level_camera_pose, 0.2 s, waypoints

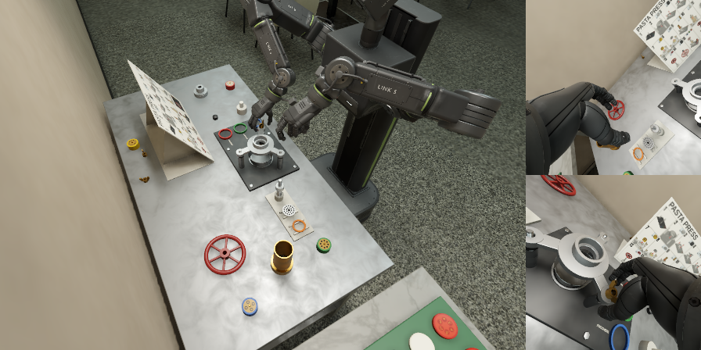R -4 805 844, 1 100 1, -89 2 -45, 46, tips 12 10 104, 20 69 105, 5 69 105, -8 34 56, -18 33 50. L 83 580 579, 0 100 0, 95 0 31, 50, tips 13 -8 105, 20 -71 105, 5 -71 105, -8 -34 56, -18 -33 50. Base. Camera 916, 0 80 60, 100 0 0
R499701461501600501411502455046t500500500i500500500m500500500r500500500l500500500 L521645395500600500595500531050t500500500i500500500m500500500r500500500l500500500 B500500500

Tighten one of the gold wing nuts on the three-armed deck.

R499701461501600501448501415047t500499500i500501499m499501500r500500499 L521645395500600500595500532050l500500499
